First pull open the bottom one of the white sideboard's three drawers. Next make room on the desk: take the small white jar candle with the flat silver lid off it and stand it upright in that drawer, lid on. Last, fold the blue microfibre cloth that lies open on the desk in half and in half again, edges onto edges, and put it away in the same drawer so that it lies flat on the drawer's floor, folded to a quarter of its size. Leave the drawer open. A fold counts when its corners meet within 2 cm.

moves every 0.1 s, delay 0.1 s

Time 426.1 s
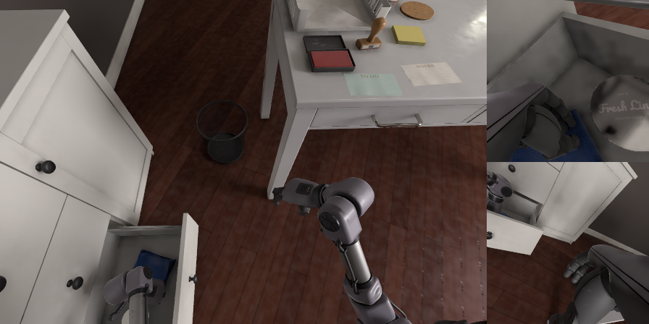C562 R537665300500600500413500550060t515509625i524584625m505584625r489540566l473537560e580654222 L410751237463593503410463521013t515467625i522439625m505440625r489460566l473462559e446654190 E480562

L500500499
hold
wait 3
L500501500501500500500
L500502499
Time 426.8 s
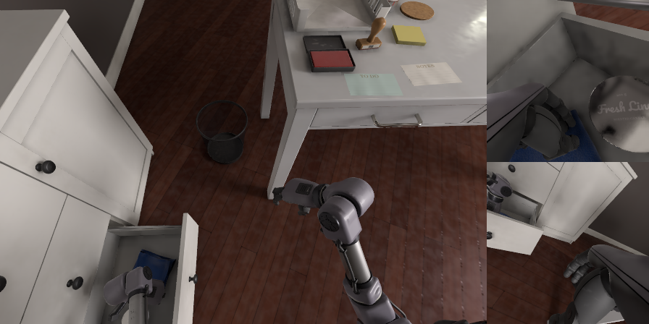C562 R537665300500600500413500550060t515509625i524584625m505584625r489540566l473537560e580654222 L410751236462593503410463521013t515467625i522439625m505440625r489460566l473462559e446654190 E480562

L500501498501500500500
L499501498
L499500498
L499500498
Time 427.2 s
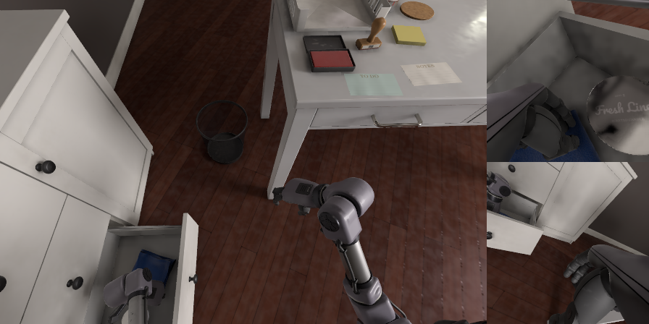C562 R537665300500600500413500550060t515509625i524584625m505584625r489540566l473537560e580654222 L410751236463593504410462520013t515467625i522439625m505440625r489460566l473462559e446654189 E480562

L499500498
L499500498
L500500498
L500500498
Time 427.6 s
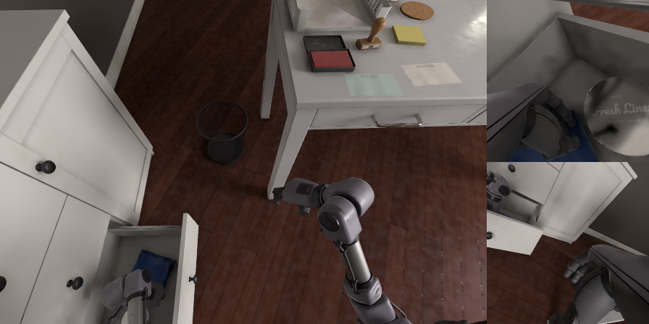C562 R537665300500600500413500550060t515509625i524584625m505584625r489540566l473537560e580654222 L410751235463593504409462520013t515467625i522439625m505440625r489460566l473462559e446654188 E480562

hold
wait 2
L499500500500501500500
L499500500500502500500
L500500499500503501500
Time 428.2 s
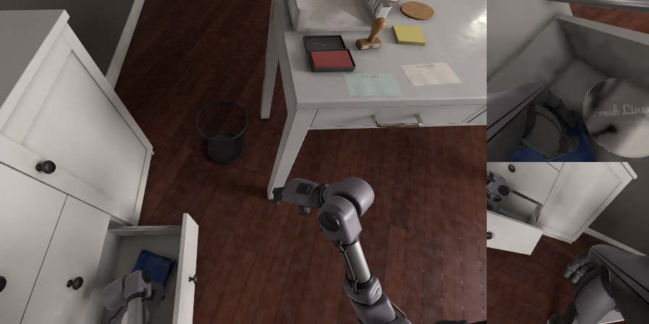C562 R537665300500600500413500550060t515509625i524584625m505584625r489540566l473537560e580654222 L410751235463593504410463520013t515467625i522439625m505440625r489460566l473462559e446654188 E480562

L500500499500505502500
L500500498499505502500
L500500499499505502500
L500500499499504502500
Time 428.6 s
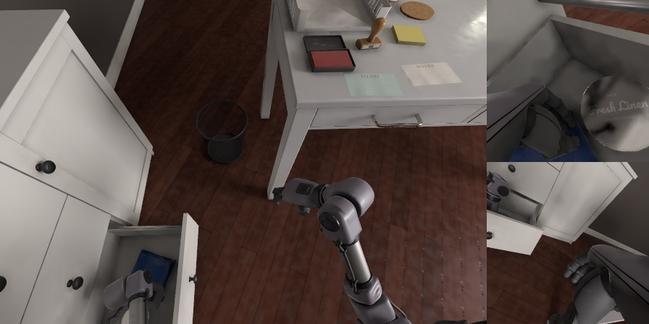C562 R537665300500600500413500550060t515509625i524584625m505584625r489540566l473537560e580654222 L409751234461592506411461525013t515467625i522439625m505440625r489460566l473462559e447654188 E480562

L500500499499503501500
hold
hold
L500499500
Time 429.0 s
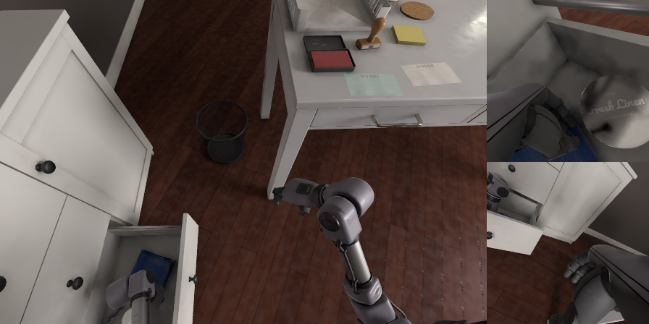C562 R537665300500600500413500550060t515509625i524584625m505584625r489540566l473537560e580654222 L409751234460591507413460530013t515467625i522439625m505440625r489460566l473462559e448655188 E480562

L500497501500499500500t500501500i500499500m500499500
L500494502500497500500
L500492504501495500500i500499500m500498500
L502491507501492499500t500501500i500498500
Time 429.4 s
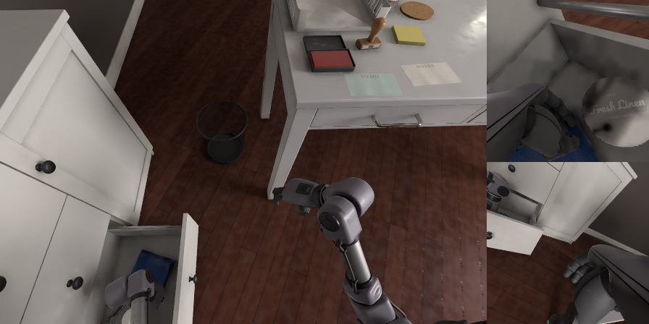C562 R537665300500600500413500550060t515509625i524584625m505584625r489540566l473537560e580654222 L409750235460591506413460528014t515468625i522439625m505439625r489460566l473462559e448655187 E480562

L503493510501489498500t500501500
L504494514501485497500t500502500i500498500m500498500
L505495516502482496500
L506496517502480495500t500503500i500498500m500497500
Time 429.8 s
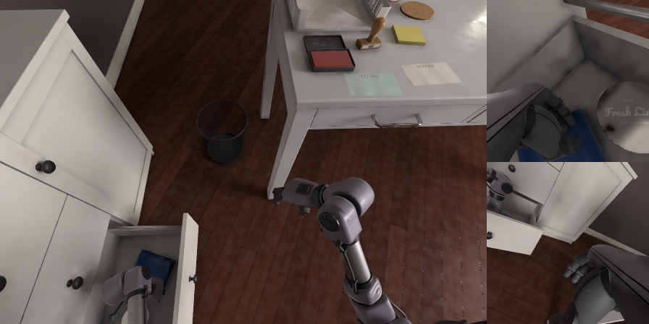C562 R537665300500600500413500550060t515509625i524584625m505584625r489540566l473537560e580654222 L411747239462593500408462511018t515469625i522436625m505437625r489460566l473462559e447654188 E480562

L506496516502480495500t500502500m500499500
L506496516502480495500t500503499i500497500m500497500
L506496516503481496500t500501499i500499500m500499500
L505497516503481496500t500503500i500497500m500497500
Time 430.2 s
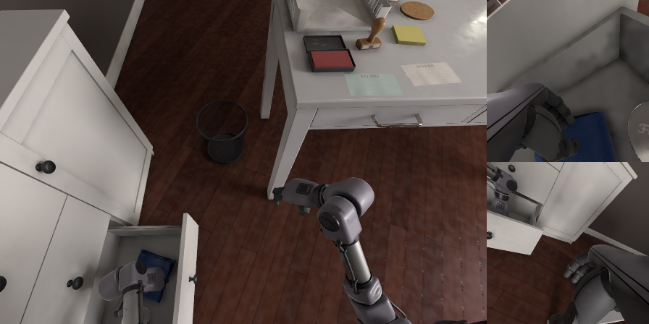C562 R537665300500600500413500550060t515509625i524584625m505584625r489540566l473537560e580654222 L413745245468595494406468486022t515472624i522435625m505435625r489460566l473462559e445654190 E480562

L504498515503481496500
L503500514503480496500t500503500i500497500m500497500
L502502513503480497500t500502500
L502502512504481497500t500503500i500497500m500497500
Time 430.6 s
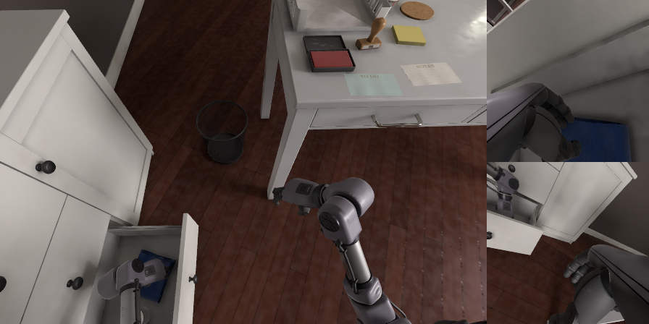C562 R537665300500600500413500550060t515509625i524584625m505584625r489540566l473537560e580654222 L416745251476597490412474460028t515475624i522432625m505432625r489460566l473462559e444654191 E480562

L502502512504481497500i500498500m500498500
L502503512504480497500t500503500i500497500m500497500
L502503513504481497500
L503503513504481497500t500503500i500497500m500497500
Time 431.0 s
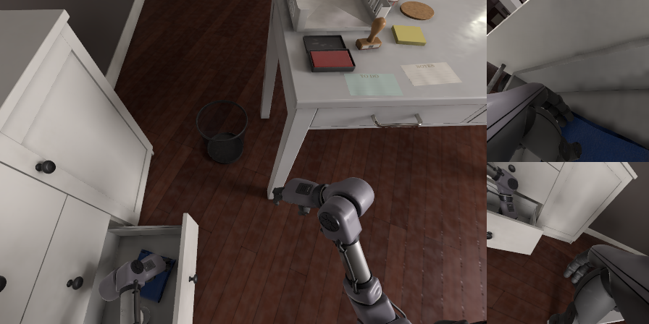C562 R537665300500600500413500550060t515509625i524584625m505584625r489540566l473537560e580654222 L417746257484598489429481433035t515478624i523428625m505428625r489460566l473462559e444654190 E480562

L502503512504481497500m500499500
L502503512504481498500t500503500i500497500m500497500
L502503511503481498500m500498500
L502503510503482498500
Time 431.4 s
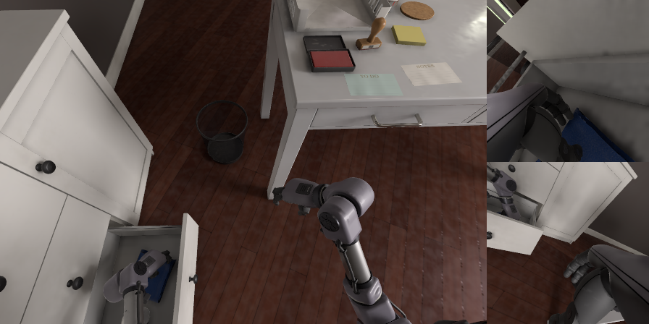C562 R537665300500600500413500550060t515509625i524584625m505584625r489540566l473537560e580654222 L418747262491599491449487415041t515481624i523425625m505425625r489460566l473462559e445654190 E480562

L501504509503485498500
L501506507503490498500
L501507504502495499500
L500508502
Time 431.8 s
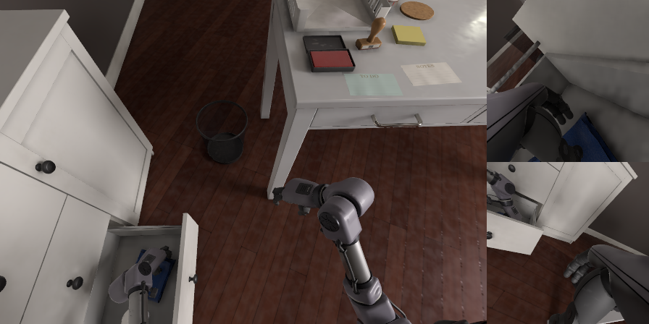C562 R537665300500600500413500550060t515509625i524584625m505584625r489540566l473537560e580654222 L419749265496600493466492406042t515482624i523424625m505424625r489460566l473462559e447654191 E480562

L500509501501500500500t500498500i500501500m500502500
L500508500501500500500t501497500m500501500
L499506498t501490499i500504500m500504499r500500498l500500499
L499503498t500498500i500502500m500502500r500500499l500500501
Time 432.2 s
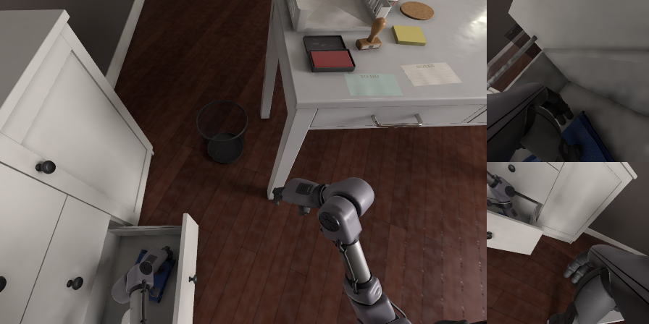C562 R537665300500600500413500550060t515509625i524584625m505584625r489540566l473537560e580654222 L419752266496600494466493406040t515480624i523425625m505426625r489460566l473462559e446654193 E480562

L499502497499500500500t500497500i500504500m500504500r500500501l500500501
L499501498498500500500i500504501m500504501r500500501
L499500498498500501500t500497500i500504500m500504500
L499500498t499500500i500501500m500501500l500500499
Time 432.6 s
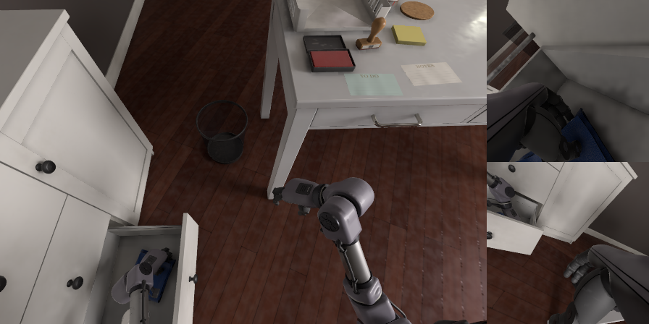C562 R537665300500600500413500550060t515509625i524584625m505584625r489540566l473537560e580654222 L418753265496600493467492406031t515475624i523429625m505430625r489460566l473462560e446654194 E480562

L500500498499500501500t501487497i499507498m500506498r500500498l500500498
L499501498498500501500t502476493i499512497m500512496r500500497l500500497
L499500498t503471488i499515495m500515494r500500497
L499499499501500500500t502478491i499512497m500512496r500500497l500500497
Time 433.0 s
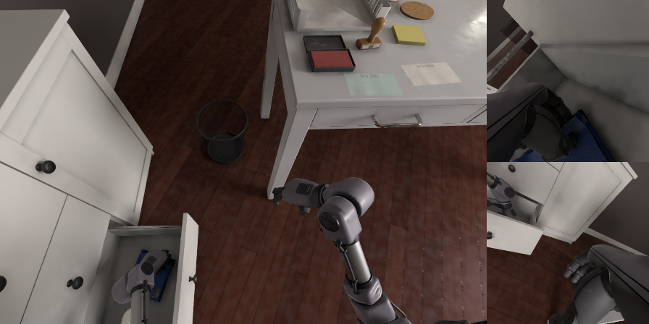C562 R537665300500600500413500550060t515509625i524584625m505584625r489540566l473537560e580654222 L418753264495599490467489406011t516463622i522437624m505437623r489460564l473462558e446654194 E480562

L499499498503500499500t502484493m500508497r500500497
L499499497506500498500t502485494m500508498r500500497l500500498
L499499496508500497500t502487495r500500497l500500498
L500499496508500496500t501491497i499507498m500506498r500499497l500499498
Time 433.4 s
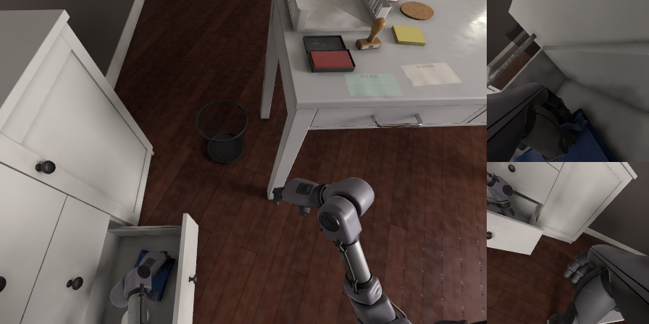C562 R537665300500600500413500550060t515509625i524584625m505584625r489540566l473537560e580654222 L418753263496600496467495406004t516459621i522440624m505441623r489460560l473462555e445654191 E480562

L499499497508500497500t500495499i500505499m500504499r500499497l500499498
L499499499507500498500t500498501i500503500m500502500l500499498
L499499499505500498500t500500501i500502500m500502500r500499499l500499498
Lt500501501m500502500r500498500
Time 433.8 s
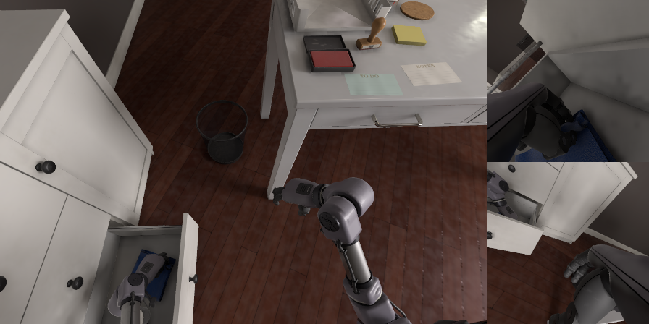C562 R537665300500600500413500550060t515509625i524584625m505584625r489540566l473537560e580654222 L417753262500600505467505406005t516460622i522439625m505440624r488459557l473461553e443654187 E480562

Lt500502501r500499501l500499501
Li500502500m500501500r500500502l500500502
Lt499502501i500501500r500501503l500501503
Lr500501504l500501503
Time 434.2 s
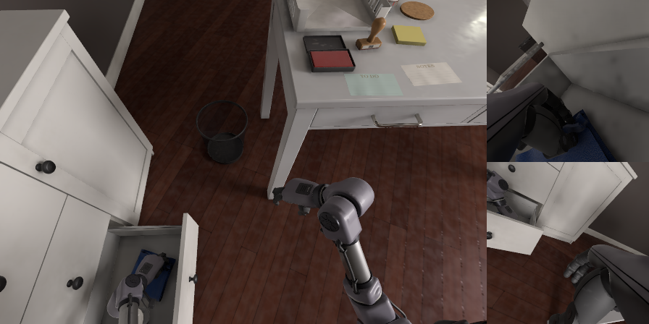C562 R537665300500600500413500550060t515509625i524584625m505584625r489540566l473537560e580654222 L417752262501600507467507406008t516463624i522440625m505441625r488458558l472461553e442653187 E480562

Lr500501504l500501503
Lt500501500
L501500500t500503500i500498500m500498500r500501503l500501502
L501500501501500500500t500504500m500497500r500501503l500501503
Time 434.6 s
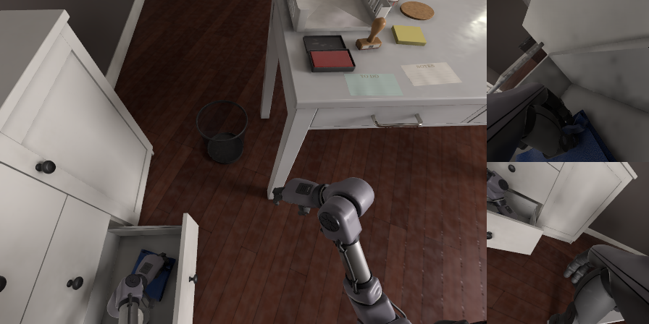C562 R537665300500600500413500550060t515509625i524584625m505584625r489540566l473537560e580654222 L417752262501600507467507406009t515465624i522440625m505441625r489459562l473462556e442653187 E480562

L501500502t500507500i501494500m500493500r500501503
L500500502501500499500t500503500i500498500m500497500r500500502
L501499502501500499500t500505500i500495500m500496500
L500499502502500500500t500502500i500498500
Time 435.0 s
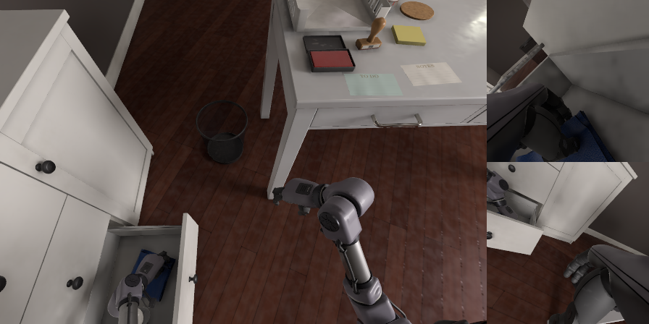C562 R537665300500600500413500550060t515509625i524584625m505584625r489540566l473537560e580654222 L418752263502600509467509406020t515470624i522436625m505435625r489460566l473463559e441653187 E480562

L501499502t500506500i500495500m500495500
L501500501501501499500t500503500i500498500m500498500
L501499502501501499500t500505500i500495500m500495500
L500496502500501500500m500497500
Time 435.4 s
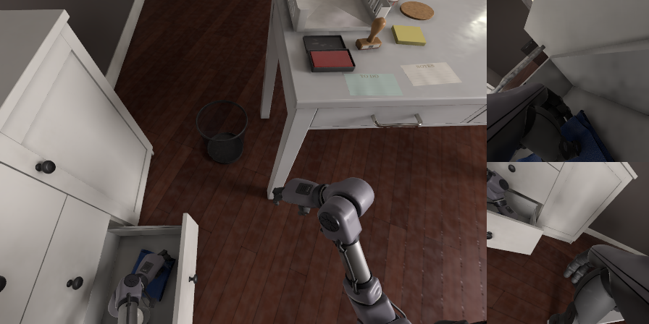C562 R537665300500600500413500550060t515509625i524584625m505584625r489540566l473537560e580654222 L418752264502599511466511407029t515475624i522431625m505431625r489460566l473463559e441653187 E480562

L500491501498503502500
L501486499495505503500
L501482498493507504500
L500482498492510505500
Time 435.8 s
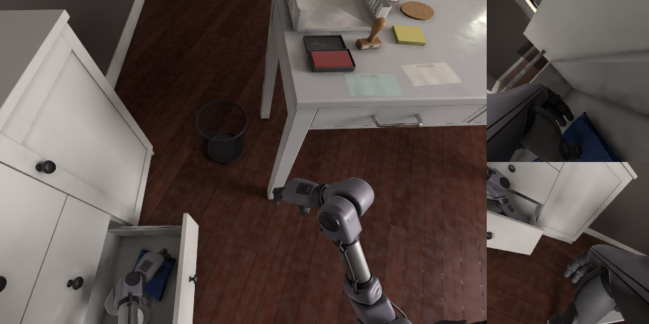C562 R537665300500600500413500550060t515509625i524584625m505584625r489540566l473537560e580654222 L418749264500600508462507408034t515478624i523428625m505428625r489460566l473463559e442654186 E480562

L499484497493513506500
L498485497493515507500
L499487497494516507500
L500490497495514505500
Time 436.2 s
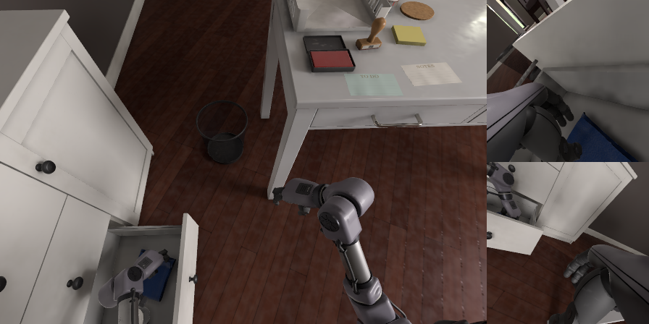C562 R537665300500600500413500550060t515509625i524584625m505584625r489540566l473537560e580654222 L417741262491600497445493417035t515478624i523428625m505428625r489460566l473463559e444654185 E480562

L500494498496510503500
L500497498498506502500
L500498500
hold
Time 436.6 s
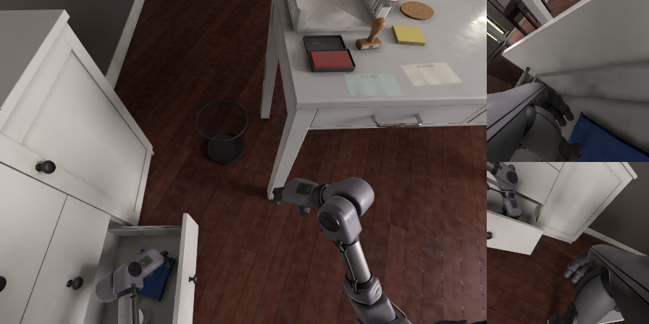C562 R537665300500600500413500550060t515509625i524584625m505584625r489540566l473537560e580654222 L417739261486599495435487425035t515478624i523428625m505428625r489460566l473463559e445654186 E480562

L500500500
hold
L501501500499502500500t500501500i500499500m500499500
L502503500499504500500
L505505501499508500500t500502500i500499500m500498500
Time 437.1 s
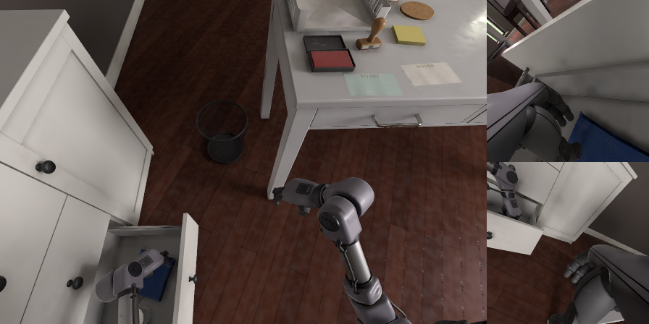C562 R537665300500600500413500550060t515509625i524584625m505584625r489540566l473537560e580654222 L417739261486599495435487425035t515478624i523428625m505428625r489460566l473463559e445654186 E480562

L508508501498513500500i500499500
L510509501497517500500t500502500i500499500
L511511500496519500500i500499500m500499500
L511511501497519499500i500499500
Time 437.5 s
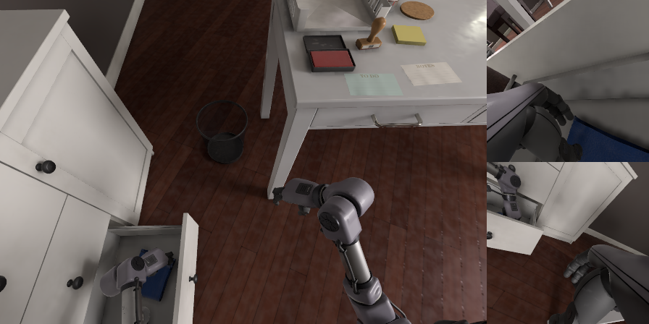C562 R537665300500600500413500550060t515509625i524584625m505584625r489540566l473537560e580654222 L420741261485599494425485436038t515480624i523427625m505426625r489460566l473463559e445654192 E480562

L511511501497518499500t500501500m500499500
L508511500497515500500
L506511500498511500500
L504510500499506499500
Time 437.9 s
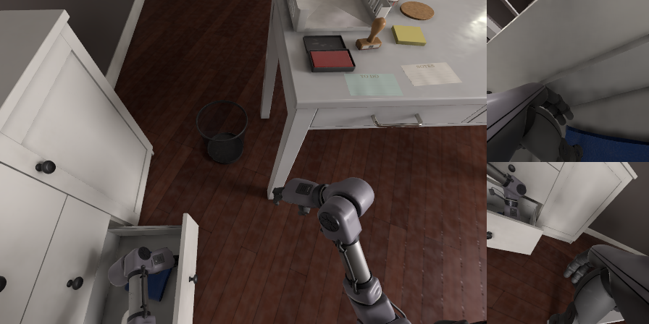C562 R537665300500600500413500550060t515509625i524584625m505584625r489540566l473537560e580654222 L424746262484599494411483458040t515481624i523426625m505425625r489460566l473463559e446653200 E480562

L501510500
L499510500
L499509500
L500508500
